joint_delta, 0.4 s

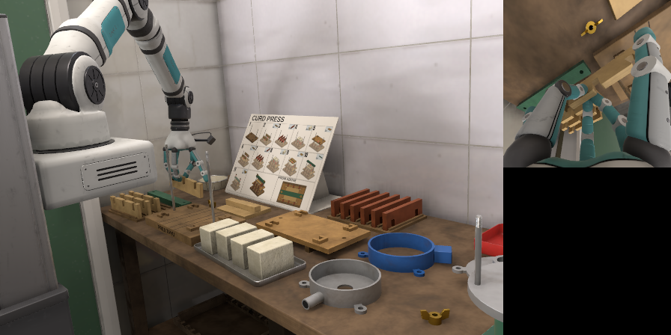R joints -38 52 82 5 51 -143, 525 386 108, -11 1 -99, -99 4 11, 8, tips 0 -12 146, 98 -32 141, 7 10 145, -6 10 145, -98 -32 141. Torso joints 754. Base. Camera -243 -822 423, 65 73 -21, 73 -68 -9

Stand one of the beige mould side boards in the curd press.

R569411679482399455492t500519486i496502503m492485490r508485489l504502503 B500500500
